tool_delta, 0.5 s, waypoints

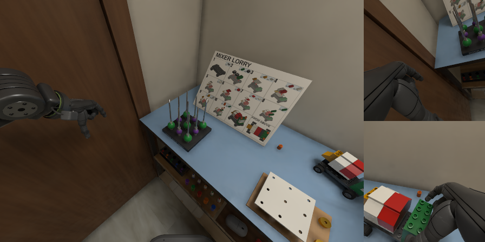R 598 427 163, -19 91 38, 90 1 44, 47, tips 16 0 102, 15 82 102, 5 37 55, -9 36 48, -18 34 44. L -269 321 298, 0 100 0, -18 0 -98, 52, tips 12 5 104, 12 -84 105, 5 -36 62, -8 -34 56, -18 -33 50. Base. Head 0 46. Camera 522, 0 72 70, 100 0 0

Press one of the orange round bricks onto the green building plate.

R517500464500500500505t497495504i498502503m500500507r501497507l501499505 L500500500500500500501t500500500i500499500m500500500r500500500l500500500 B500500500
